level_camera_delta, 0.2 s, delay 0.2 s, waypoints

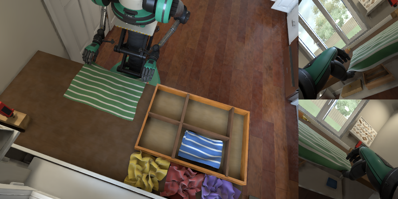R -329 1013 818, -21 72 -65, -22 -69 -69, 40, tips 15 19 124, 21 74 125, 4 75 125, -13 75 122, -28 77 109. L 39 1014 702, -20 73 -66, 21 69 69, 40, tips 15 -19 124, 21 -74 125, 4 -74 126, -12 -75 122, -27 -77 109. Base. Camera 1764, 6 88 47, 100 -7 0

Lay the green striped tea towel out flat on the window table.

R505477511478499508501t500499500i500501500m500500500r501500500l500500500 L500477510476501507501t500500499i500499500r500500500l500500500 B500500500
